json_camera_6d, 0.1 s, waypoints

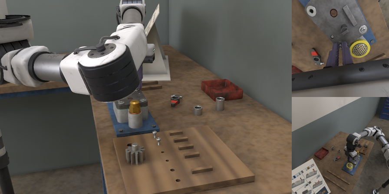R -29 -40 936, 3 93 36, -98 -4 18, 10. Base. Camera 383, -3 -93 -36
{"arm": {"position": [-0.029, -0.040, 0.936], "rotation": [-0.185, 0.361, -0.914, -0.982, -0.037, 0.184], "gripper": 0.010}, "base": [0.000, 0.000, 0.000]}

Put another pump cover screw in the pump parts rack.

{"arm": {"position": [-0.029, -0.044, 0.935], "rotation": [-0.187, 0.362, -0.913, -0.982, -0.038, 0.186], "gripper": 0.000}, "base": [0.000, 0.000, 0.000]}
